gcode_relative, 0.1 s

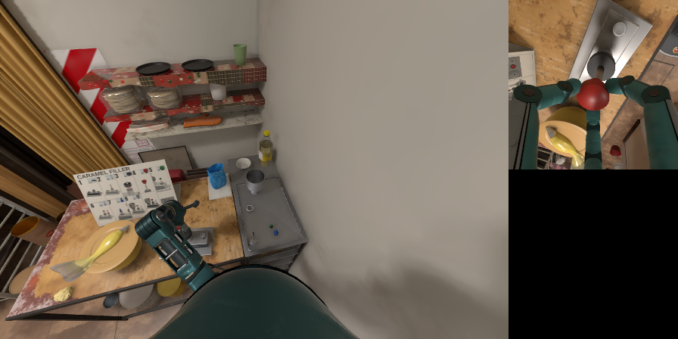R 410 314 1056, 12 13 -98, -99 1 -12, 33, tips 0 -25 151, 22 13 152, -21 12 151. Base. Head 0 48. Camera 109 0 1733, 67 0 -74, 0 -100 0

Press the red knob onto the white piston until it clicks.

G91 G1 X0.3 Y-0.4 Z-1.7 A0.0 B0.0 C0.0 S18.5
